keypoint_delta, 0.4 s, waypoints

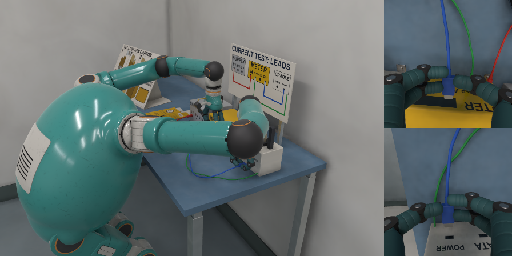R 175 627 984, -6 100 1, -47 -4 88, 8, tips 0 -15 129, 12 7 130, -12 13 131. L 82 562 1159, 0 100 0, -52 0 85, 8, tips 0 15 128, 12 -7 130, -12 -13 131. Base. Camera 668, 0 43 90, 100 -1 0

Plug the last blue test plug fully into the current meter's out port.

R510505505497500507504500494t500519486i500484490m500483490 L500500500504499494496499507t500486492i500511493m500513493 B500500500
